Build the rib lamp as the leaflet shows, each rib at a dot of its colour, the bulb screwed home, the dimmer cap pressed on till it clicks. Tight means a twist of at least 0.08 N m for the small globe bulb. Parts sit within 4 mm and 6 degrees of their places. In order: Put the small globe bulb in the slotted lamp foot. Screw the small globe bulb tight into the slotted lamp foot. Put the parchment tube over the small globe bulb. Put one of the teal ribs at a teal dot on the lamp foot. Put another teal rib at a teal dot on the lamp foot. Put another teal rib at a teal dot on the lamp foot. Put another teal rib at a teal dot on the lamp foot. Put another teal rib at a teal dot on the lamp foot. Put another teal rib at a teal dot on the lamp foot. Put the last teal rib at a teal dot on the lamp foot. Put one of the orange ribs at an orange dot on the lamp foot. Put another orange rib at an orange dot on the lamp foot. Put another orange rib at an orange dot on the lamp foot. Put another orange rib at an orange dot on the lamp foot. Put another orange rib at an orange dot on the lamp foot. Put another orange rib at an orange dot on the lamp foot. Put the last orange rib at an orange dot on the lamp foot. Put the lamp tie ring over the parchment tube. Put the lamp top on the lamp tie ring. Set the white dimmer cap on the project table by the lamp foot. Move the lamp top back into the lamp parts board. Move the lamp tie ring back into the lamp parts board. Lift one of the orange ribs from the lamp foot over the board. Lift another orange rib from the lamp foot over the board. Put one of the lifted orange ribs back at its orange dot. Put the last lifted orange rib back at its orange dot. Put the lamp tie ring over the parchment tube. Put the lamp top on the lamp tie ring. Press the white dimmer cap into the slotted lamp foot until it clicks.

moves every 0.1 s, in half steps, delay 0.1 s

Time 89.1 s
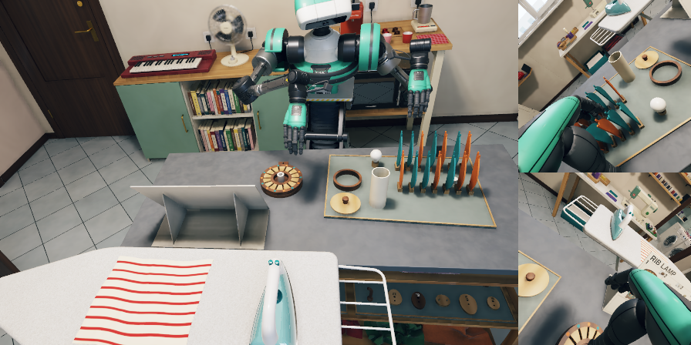C539 R516683510500600499476500403096t515488623i521606624m504606625r487607622l472604602e465668591 L624685550500600500524499597096t515512623i521394624m504394625r487393622l472396602e654706613

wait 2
Li501500500r500511501l500502501
Li502500500m501500500r500542494l502524507
Lm502500500r502564467l506554496
Li502500500r503552448l507562468
Lr502525456l504538454
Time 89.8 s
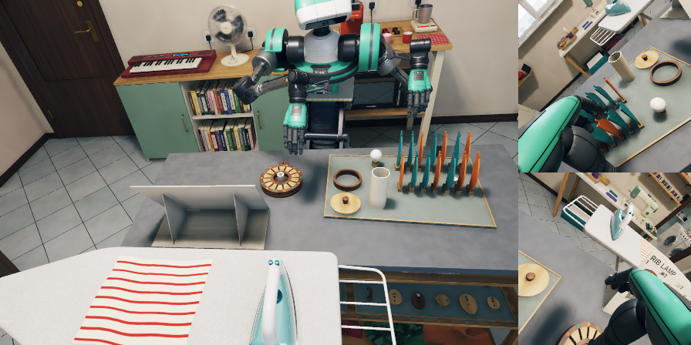C539 R516683510500600499476500403096t515488623i521606624m504606625r487607622l472604602e465668591 L624685550500600501524499597096t515512623i523394624m505394625r488449604l476436606e654706613

Ll502512463
Lr500500495l500499483
Li500502501r500499495
R499484501500494497500 L490500493500504500500t500495501i500505501m500505500e510490498
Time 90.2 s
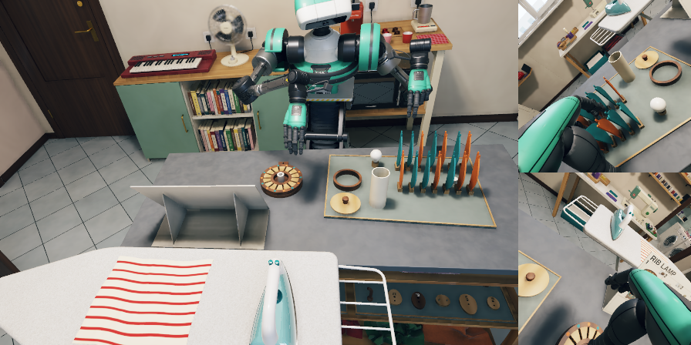C539 R516683510500600499476500403096t515488623i521606624m504606625r487607622l472604602e465668591 L624685550500600501524499597096t515512623i524395624m506394625r490461570l479461562e654706613

R496460502498484493500 L474500478500510500500i500506501e525472497
R490438504497474489500 L460502467500514500500t500492501i500505500m500510500e539454493
R482428510498468484500 L451504462500518500500t500493501i500505500m500505500e548442493
R471430516498464482500 L440516459499520501500t500489500i500509500m500509500e541444486
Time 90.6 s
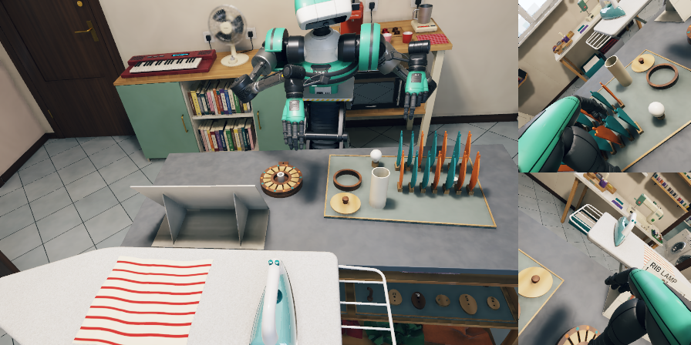C539 R515674511506600499489499401096t515488623i521606624m504606625r487607622l472604602e462665593 L619685545501600501531499595089t515505624i524402625m506402625r490460566l478461560e662698611

R461434521498462482500 L427528455499526501500t500489500i500511500m500511500
R453442527501462482500 L418544455500528503500t500489501i500505501m500506500r500500499l501500499
R443448531502464483500 L417558460499530501500t499500500i500501500m500501500
R439454536504464482500 L422576475497526503500t500500499i500500499m500501500
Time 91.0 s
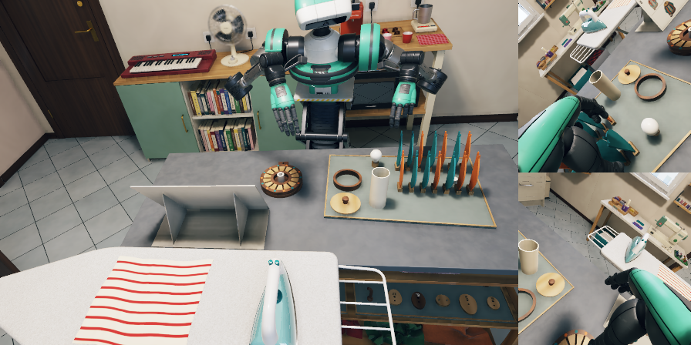C539 R507661516518598502516499401096t515488623i521606624m504606625r487607622l472604602e455664597 L604692536501600502548498588067t515493625i524411626m506411625r490460566l479461560e665689605

R435458540505464483500 L432590493497522503500t501484498i499509499m500509499r500500499l500500499
R429462543507464484500 L448590508499516504500t500500499i500501500m500503500r500500501l500500501
R422466547507464484500 L467580518497510503500t500494500i500505500m500504500r500499500l500500501
R415472552507464484500 L483556517497506503500t499508500i500498500m501498500r500500501
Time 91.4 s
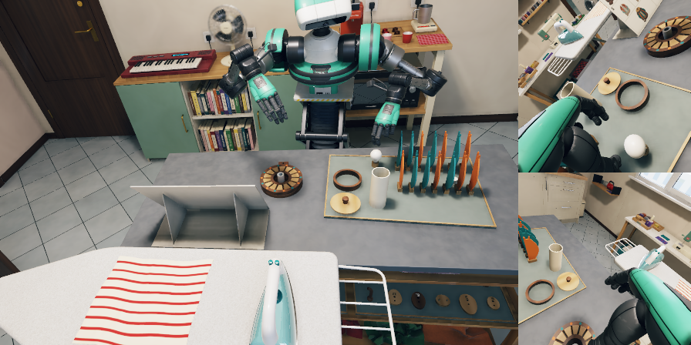C539 R495654523526596510537499407096t515488623i521606624m504606625r487607622l472604602e451663600 L593708534501600501559499581054t516485624i523416625m506416625r490460565l479461559e664693606

R408480556508464486500 L493526510i500499500
R412488552510468487500e475478523 Lm500498500
R426496543508476491500e471472528 Lt500502500
R451498528506486494500e478476523
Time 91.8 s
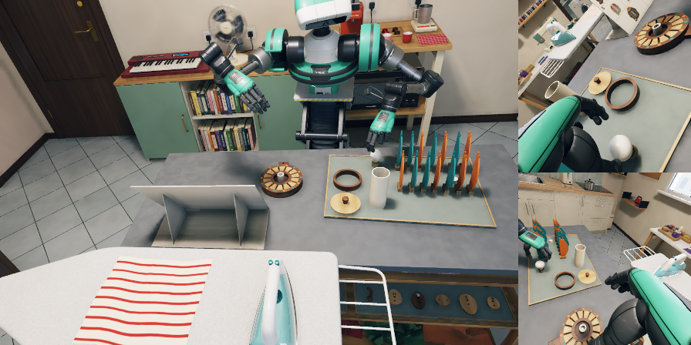C539 R478649534532592522559498419096t515488623i521606624m504606625r487607622l472604602e445661605 L590715536500600500561500579063t515492624i523414625m507414625r490460566l479461560e663695610

R479500513504494498500
hold
hold
R500500500500500500500 L500502500
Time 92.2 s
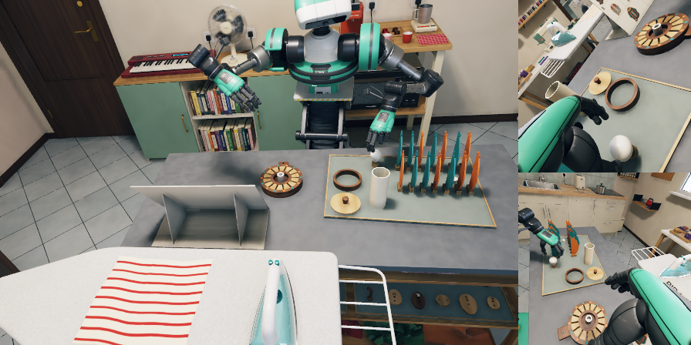C539 R471649538533591526564499423096t515488623i521606624m504606625r487607622l472604602e443658607 L591715536500600500561500579064t515493624i523414625m506414625r490460566l479461560e663695610

L504514501
L509528503
L509540503501498499500
L507542501
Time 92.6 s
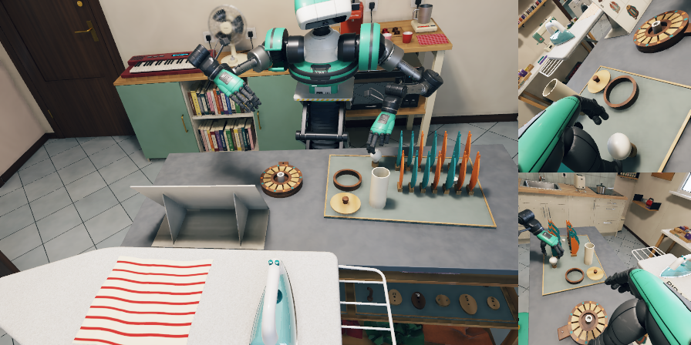C539 R471649538533591526564499424096t515488623i521606624m504606625r487607622l472604602e443658607 L591718536500600500561500579064t515493624i523414625m506414625r490460566l479461560e663696612

L504542501
L501538501
L500524500
L500508500
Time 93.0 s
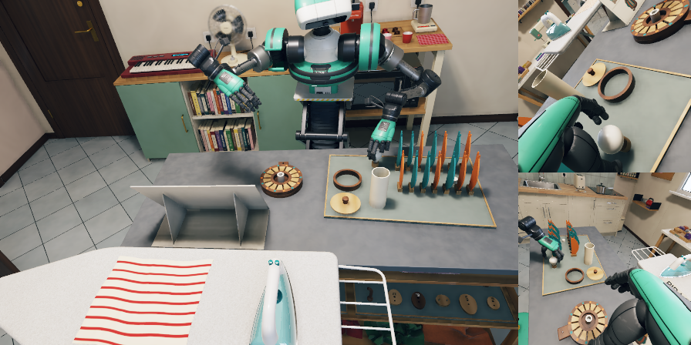C539 R471649538533591526564499423096t515488623i521606624m504606625r487607622l472604602e443658608 L592728537500600501560499580064t515493624i523414625m506414625r490460566l479461560e663698616

L500500500
Lt500496500i500503500m500503500
Lt500494500i500505500m500505500
Lt500494500
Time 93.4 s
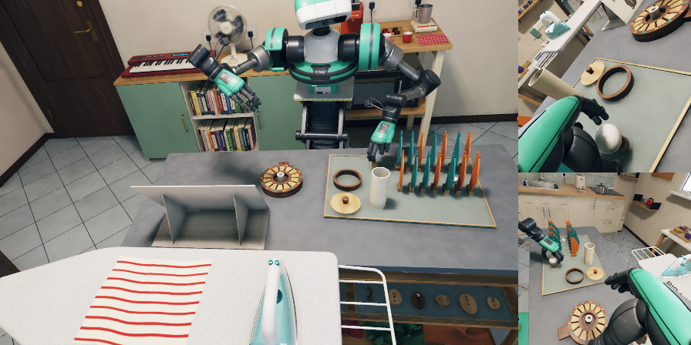C539 R471649538533591526564499423096t515488623i521606624m504606625r487607622l472604602e443658607 L592728536501600501560499580061t515491624i523415625m506415625r490460566l479461560e663698616

Lt500495500i500505500m500505500
Lt500496500i500505500m500505500
Lt500496500i500505500m500505500
Lt500496500i500505500m500505500
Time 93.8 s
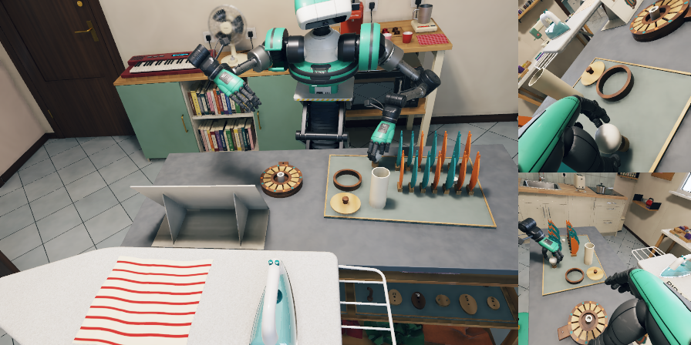C539 R471649538533591526564499423096t515488623i521606624m504606625r487607622l472604602e443658607 L592728536501600501560499580047t515485624i523422625m506422625r490460566l479461560e663698616

Lt500496500i500505500m500505500
Lt500496500i500505500m500505500
Li500505500m500505500
Lt500499500i500501500m501500500
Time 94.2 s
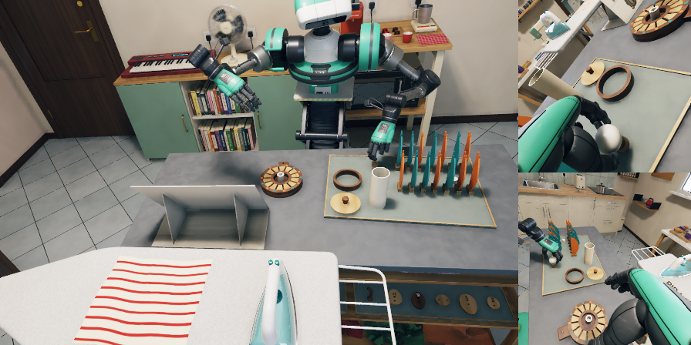C539 R471649538533591526564499423096t515488623i521606624m504606625r487607622l472604602e443658607 L592728536500600501560499580040t515482624i524427626m506427625r490460566l479461560e663698616

Lt501494499i500502499m500502499r500500499l500500499
Lt501488498i500504499m500504498r500500497l501500497
Lt501485497i499507498m500506498
Lt501486498i499507499r500500497
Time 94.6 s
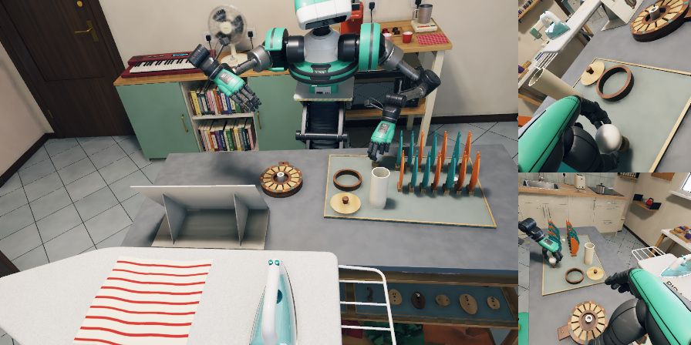C539 R471649538533591526564499423096t515488623i521606624m504606625r487607622l472604602e443658607 L592728536501600501560499580039t515481624i524427625m506427625r490460565l479461558e663698616

L500496500t501486498i499508499m500507499r500500497l501500497
L500478500
L500458500r500500497
L500446500r500500497l500500498
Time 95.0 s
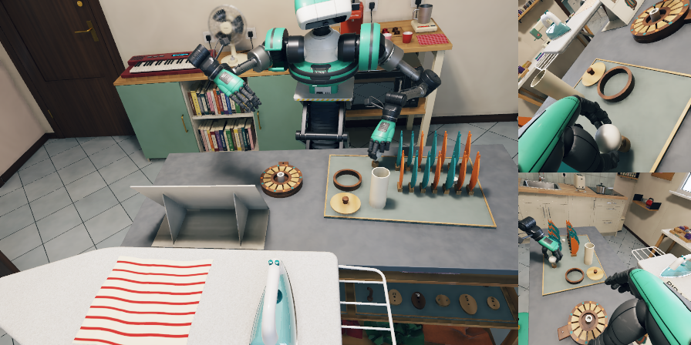C539 R471649538533591526564499423096t515488623i521606624m504606625r487607622l472604602e443658607 L592724536500600500560500580038t515481624i524428625m506428625r490460561l479461555e663697614

L501448501
L501466501m500507498r500499497l500500498
L500486500
hold
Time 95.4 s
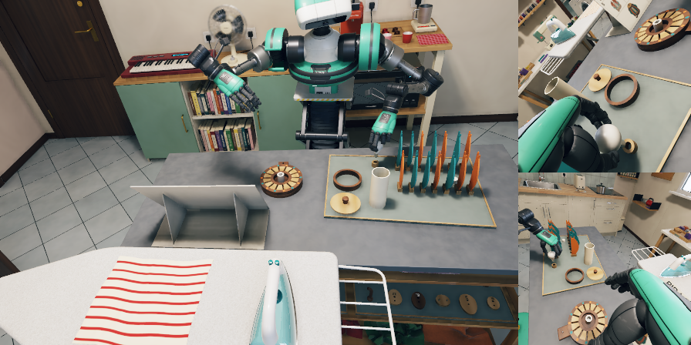C539 R471649538533591526564499423096t515488623i521606624m504606625r487607622l472604602e443658607 L592717536500600500560500580038t515481624i524428625m506428625r490460558l479461553e664695612

L500500500r500499499l500499499
hold
R501492501 L500492500
R500478503e510486496 L500480500r499499499l500499499e501482501
R500464503e515472495 L500466500497500500500e502464504
